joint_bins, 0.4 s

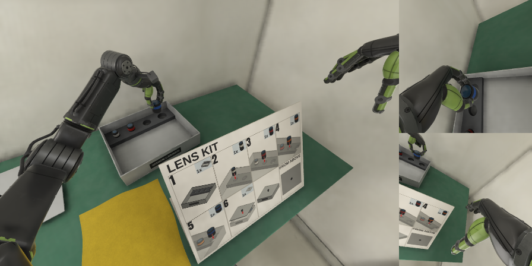R joints 91 77 -46 112 -86 96 -159, 397 -350 337, 1 1 -100, 97 25 1, 96, tips 15 -12 123, 21 106 124, 4 106 125, -13 107 122, -28 104 102. L joints 66 23 -39 72 49 -81 4, 647 161 136, -1 1 -100, -91 41 1, 34, tips 15 -22 124, 24 -71 125, 6 -72 125, -10 -42 56, -22 -42 51. Torso joints 381. Base. Camera 102 -4 530, 68 -2 -73, -3 -100 0

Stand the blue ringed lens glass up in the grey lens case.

128 128 128 129 128 128 128 255 128 128 128 128 128 128 128 128 128 128 128 128 128 128 128 139 109 126 70 126 155 101 51 128 128 128 128 128 128 128 128 128 128 128 128 128 128 128 128 128 128 128
